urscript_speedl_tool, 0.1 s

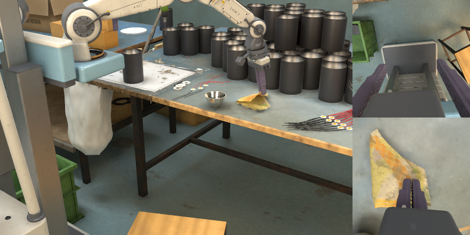R 297 562 1481, 18 98 10, 47 0 -88, 2. L -260 321 1544, 0 100 0, 78 0 -62, 80. Camera 623, -1 41 91, 100 3 0

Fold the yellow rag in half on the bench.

speedl(in_tool([-0.011, 0.038, 0.084, 0.00, 0.00, 0.00]), a=5) # right
rq_move(255) # right
speedl(in_tool([0.000, 0.000, 0.000, 0.00, 0.00, 0.00]), a=5) # left
rq_move(0) # left
